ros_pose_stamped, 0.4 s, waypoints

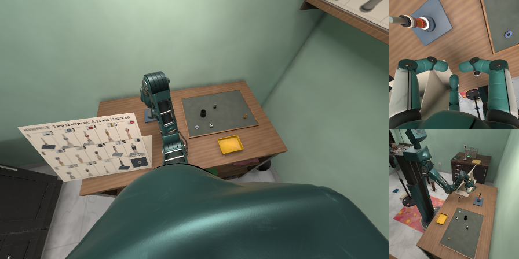R 545 -4 989, 9 0 -100, -91 -41 -8, 23, tips 0 -22 134, 17 10 134, -16 9 134. Base. Camera 98 -25 1493, 48 -19 -86, -36 -93 0
pose: {position: {x: 0.5455, y: -0.0044, z: 0.9885}, orientation: {x: -0.838, y: 0.544, z: -0.037, w: 0.024}}
gripper: {position: 0.0234}
thumb: {thumb_x: 0.0000, thumb_y: -0.0219, thumb_z: 0.1344}
index: {index_x: 0.0166, index_y: 0.0096, index_z: 0.1339}
middle: {middle_x: -0.0164, middle_y: 0.0094, middle_z: 0.1341}
base: {forward: 0.0000, left: 0.0000, turn_left: 0.000}

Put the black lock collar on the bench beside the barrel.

pose: {position: {x: 0.6680, y: 0.0226, z: 1.0073}, orientation: {x: -0.869, y: 0.494, z: -0.002, w: -0.001}}
gripper: {position: 0.0306}
thumb: {thumb_x: 0.0000, thumb_y: -0.0236, thumb_z: 0.1368}
index: {index_x: 0.0202, index_y: 0.0121, index_z: 0.1364}
middle: {middle_x: -0.0210, middle_y: 0.0120, middle_z: 0.1365}
base: {forward: 0.0000, left: 0.0001, turn_left: 0.000}
